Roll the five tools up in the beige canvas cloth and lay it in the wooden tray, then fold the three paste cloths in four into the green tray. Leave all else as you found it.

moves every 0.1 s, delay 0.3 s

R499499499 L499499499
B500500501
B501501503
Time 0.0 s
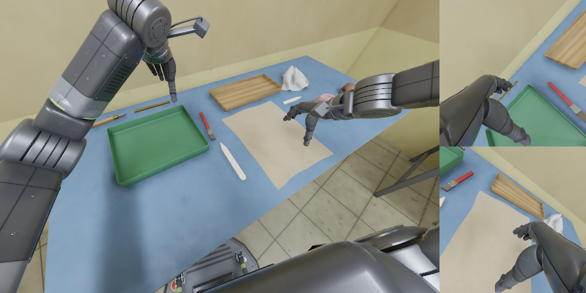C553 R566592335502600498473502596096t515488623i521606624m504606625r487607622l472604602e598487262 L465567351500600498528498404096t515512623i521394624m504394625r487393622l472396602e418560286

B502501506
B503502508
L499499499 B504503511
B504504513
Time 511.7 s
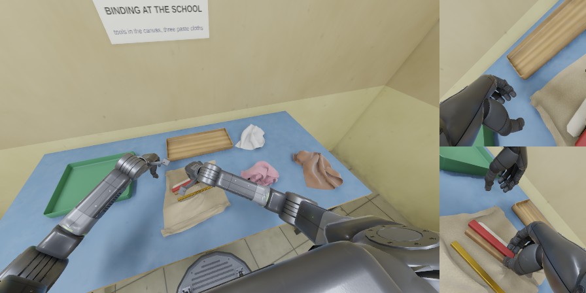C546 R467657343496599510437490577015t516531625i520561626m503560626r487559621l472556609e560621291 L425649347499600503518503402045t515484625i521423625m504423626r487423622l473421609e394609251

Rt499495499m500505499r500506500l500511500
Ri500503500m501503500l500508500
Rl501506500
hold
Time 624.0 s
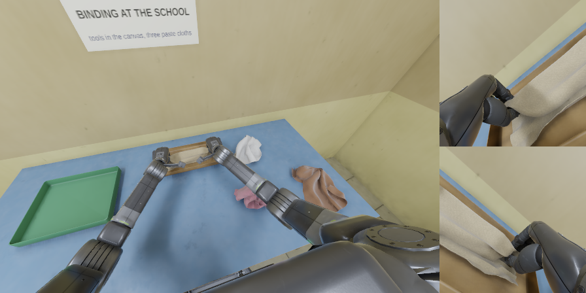C546 R484659393490591539466460585000t516537624i523551626m503549626r487547622l472549610e551620293 L429661374489591539519540410000t515461624i521450626m505453624r487453622l472451609e420620257

hold
hold
R500498499498500499500t501517494i497490496m501497498r500503501l499502500 L500499499499500500500t502485494i499510496m500501499r500497501l500498500
R500497499497500499500t500501498i499505500m500511500r500512501l498511502 L499498500497500499500t501500499i501492502m499488502r500489501l498488502
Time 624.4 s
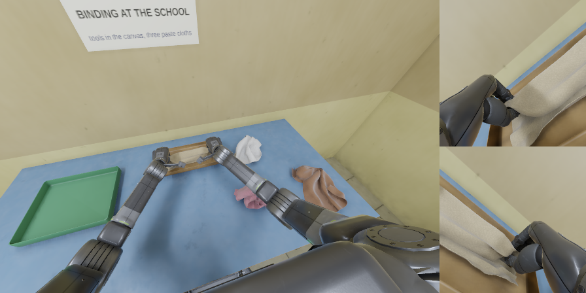C546 R484659393490591539466460585000t516537624i523551626m503549626r487547622l472549610e551620293 L429661374489591539519540410000t515461624i521450626m505453624r487453622l472451609e420620257

R501496500495500498500t499484500i500519501m500525500r499528501l498524501 L499496500495500499500t500518501i500478501m499473502r499475501l498475501
R501496501494500498500t499477501i500526500m500528500r500527501l500526500 L499495500493500498500t500525501i500473500m500470501r500474500l500474500
R501496501493500498500t499477501i500524499m501520499r501516499l502520498 L500495500493500498500t500524501r501482499
R501497499494500499500t500488500m501510499r501509499l502511498 L499495500494500498500t500512499i500488498r501491499l501491499
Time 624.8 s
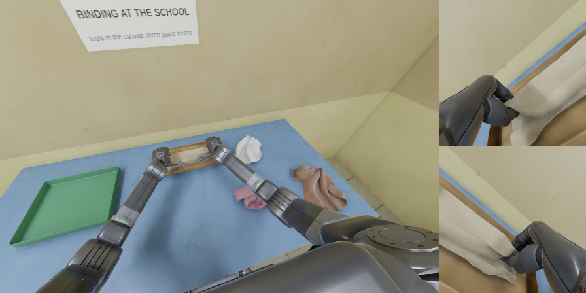C546 R485658393491593537466462586001t516537623i521553626m504554626r487554622l471555611e551619294 L429661374490593537519538409000t515461623i521446627m504447625r487447622l471444611e419619258

R501497499495500499500i500505499l501506499 L500497499496500499500t500504500i500496499m500497500r501494499l502494499
Rr500504499l501503500 L500497500497500499500l501496499
Lr500497500
hold
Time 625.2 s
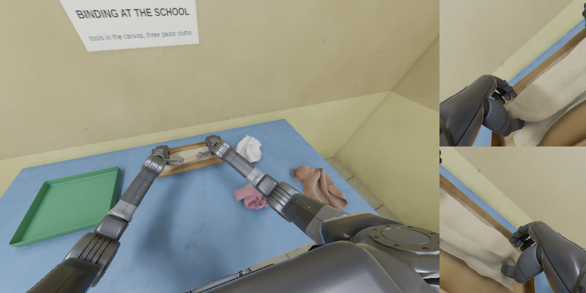C546 R485658393493596529465471589049t515514624i521579625m504579625r488577622l472580609e552617297 L429659374492596528520529407049t515485624i521422626m504421625r488424622l471421610e417616261

hold
Rt500501500 L500498499
hold
hold
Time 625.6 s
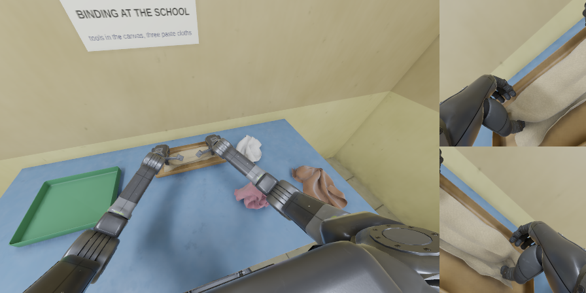C546 R485658393494596527465472590051t515514624i521580625m504580625r487579621l473582609e551616298 L429659374493596526520527406050t515486625i521421625m504421625r488420622l472418609e417616262

hold
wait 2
R501489499498500499500 L499489498498500500500
R504478498496500499500 L497479496497500499500
R508464496495500498500 L495465492495500499500
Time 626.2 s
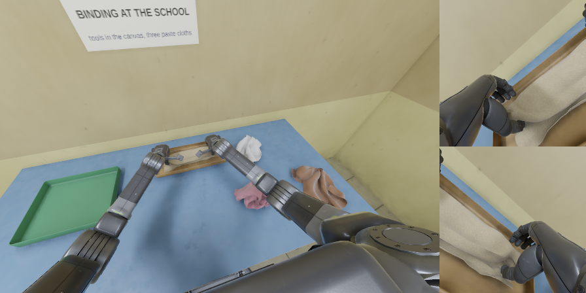C546 R485658393494596527465472589050t515515624i521580625m504580625r487580621l473582609e551616298 L429659374493596526520527406050t515486625i521421625m504421625r488420622l472418609e417616261

R512460491494500498500 L495460487494501499500e480489502
R511459489494499498500 L497460486494502499500
R511466489495499498500 L498467485495502499500
R508475492496499499500 L499476488496502499500
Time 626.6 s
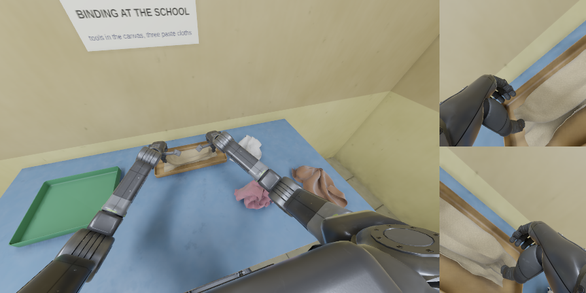C546 R488647391496598521465479591050t515515624i521580625m504580625r487580621l473582609e555614300 L428648371494598521520522404050t515486625i521421625m504421625r488420622l472418609e413613262

R506484495 L499483492497502499500
R502491497 L500490496
Re503496503
hold
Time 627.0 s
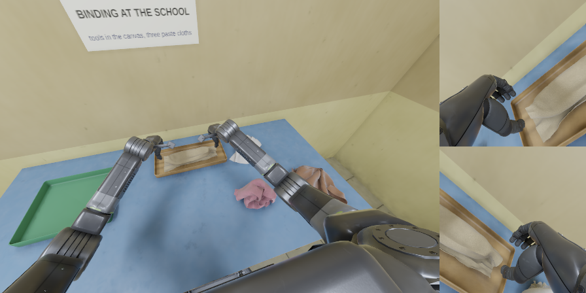C546 R491636388497599516463484592050t515515624i521580625m504580625r487580621l473582609e558611303 L427638366496599516518516403050t515486625i521421625m504421625r488420622l472418609e408610262

L500499499
hold
R506496497500499500500 L505497495
R514490494 L514494488500501500500
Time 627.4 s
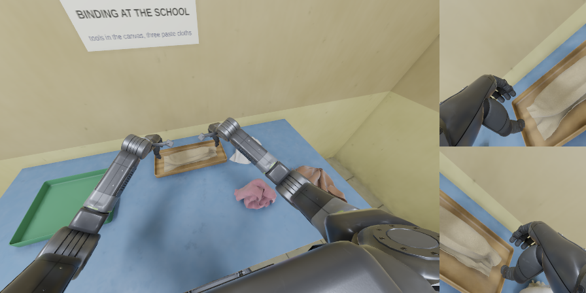C546 R491636388497599516463484592050t515515624i521580625m504580625r487580621l473582609e559611303 L427637366496599515517515403050t515486625i521421625m504421625r488420622l472418609e407610262

R527481489499498501500 L527490479499502500500
R538474483498497503500 L538486471498503500500
R546469481498496503500 L545484466498503500500
R547469480498496503500 L546483465498504501500
R547470480498496503500 L547488466498503500500
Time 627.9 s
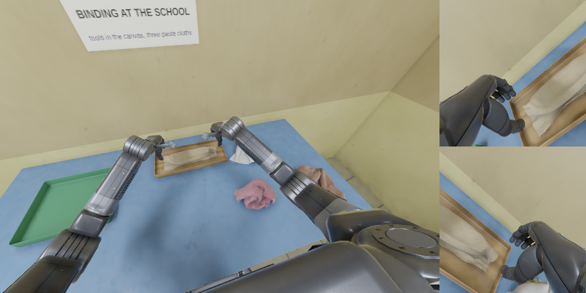C546 R496633385496599515462485591050t515515624i521580625m504580625r487580621l473582609e565611302 L432635362496599515516515402050t515486625i521421625m504421625r488420622l472418609e408612261

R547472478498496503500 L548494467498503500500e517508501
R548477476498496502500 L550501467497502499500
R548483474498497502500 L550504467
R549489472498497502500 L550505467498501500500
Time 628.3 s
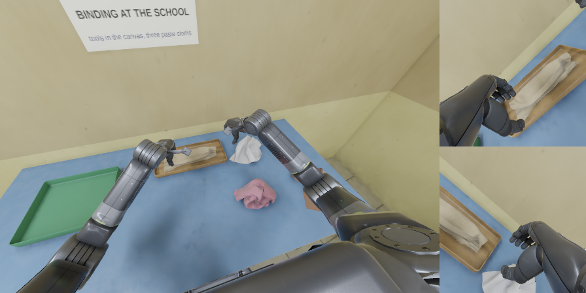C546 R516620377491599513458484589050t515515624i521580625m504580625r487580621l473582609e586606296 L451629347496599512512513401050t515486625i521421625m504421625r488420622l472418609e414617259

R550492470498496503500 L550506467498501500500
R549492469499496502500 L550504468498501500500
R548492469499496502500 L549504468498501499500
R543493471498497502500e534478457 L545503471
